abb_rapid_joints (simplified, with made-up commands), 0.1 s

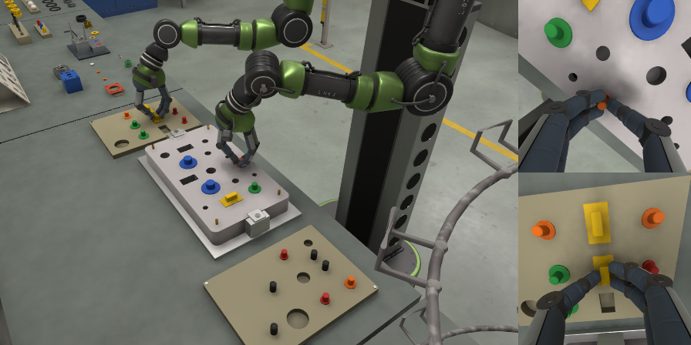R joints 22 1 96 17 -60 154, 509 -368 23, 0 0 -100, -100 0 0, 9, tips 0 -13 146, 12 13 146, -12 13 147. L joints -30 -1 104 12 -69 159, 441 -6 56, -4 6 -100, 65 -76 -7, 0, tips 0 10 145, 12 -7 146, -12 -7 145. Torso joints 692. Base. Camera 849 680 668, -43 -64 -64, -83 56 0
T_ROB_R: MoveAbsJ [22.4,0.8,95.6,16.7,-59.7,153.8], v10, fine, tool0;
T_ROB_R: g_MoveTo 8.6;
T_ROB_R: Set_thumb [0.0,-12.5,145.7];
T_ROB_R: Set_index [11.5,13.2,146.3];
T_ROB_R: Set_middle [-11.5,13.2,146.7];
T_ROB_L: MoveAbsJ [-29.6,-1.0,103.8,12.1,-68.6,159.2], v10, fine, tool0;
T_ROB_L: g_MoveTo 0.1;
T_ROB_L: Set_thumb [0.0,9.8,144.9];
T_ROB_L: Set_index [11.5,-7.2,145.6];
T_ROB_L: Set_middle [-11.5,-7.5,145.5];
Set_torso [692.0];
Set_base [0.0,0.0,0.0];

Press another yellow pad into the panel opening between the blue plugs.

T_ROB_R: MoveAbsJ [22.5,1.2,100.2,17.9,-65.4,152.1], v200, fine, tool0;
T_ROB_R: g_MoveTo 0.0;
T_ROB_R: Set_thumb [0.0,-5.5,142.7];
T_ROB_R: Set_index [11.5,8.2,144.3];
T_ROB_R: Set_middle [-11.5,7.2,144.7];
T_ROB_L: MoveAbsJ [-29.7,-1.2,104.3,12.1,-69.0,159.2], v20, fine, tool0;
T_ROB_L: g_MoveTo 9.0;
T_ROB_L: Set_thumb [0.0,14.8,144.9];
T_ROB_L: Set_index [11.5,-14.2,146.6];
T_ROB_L: Set_middle [-11.5,-14.5,146.5];
Set_base [0.0,0.1,0.0];
